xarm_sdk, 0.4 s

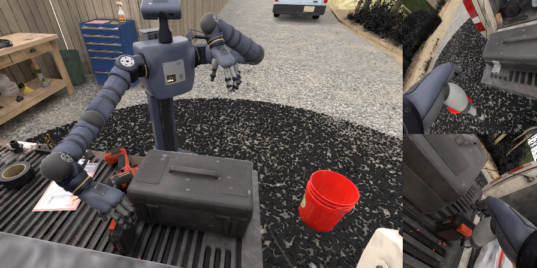R 650 -506 132, 22 -6 -97, 61 78 9, 68, tips 15 7 125, 21 89 126, 4 91 125, -12 92 122, -28 93 108. L 491 8 374, 0 0 -100, -100 0 0, 96, tips 15 12 123, 21 -106 124, 4 -106 125, -13 -107 122, -28 -104 102. Camera 1073 -499 702, -65 46 -60, 58 82 0
right.set_servo_cartesian([649.9, -506.1, 131.8, 175.0, 12.0, 140.9])
right.set_gripper_position(604)
right.move_thumb(15.2, 6.9, 125.0)
right.move_index(20.9, 89.4, 125.8)
right.move_middle(4.1, 90.7, 125.3)
right.move_ring(-12.4, 92.4, 121.6)
right.move_little(-27.9, 93.4, 107.7)
left.set_servo_cartesian([490.6, 7.7, 373.9, 180.0, 0.0, -90.0])
left.set_gripper_position(850)
left.move_thumb(15.0, 12.0, 123.1)
left.move_index(21.1, -105.7, 124.2)
left.move_middle(4.0, -106.2, 125.3)
left.move_ring(-12.6, -106.9, 121.5)
left.move_little(-28.2, -104.4, 102.2)

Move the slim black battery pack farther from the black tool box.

right.set_servo_cartesian([649.5, -506.0, 90.8, 175.0, 12.1, 141.0])
right.set_gripper_position(662)
right.move_thumb(15.2, 1.9, 124.0)
right.move_index(20.9, 91.4, 124.8)
right.move_middle(4.1, 91.3, 125.2)
right.move_ring(-12.5, 91.9, 121.6)
right.move_little(-27.9, 93.5, 107.9)
left.set_servo_cartesian([490.5, 7.9, 373.9, 180.0, 0.0, -90.0])
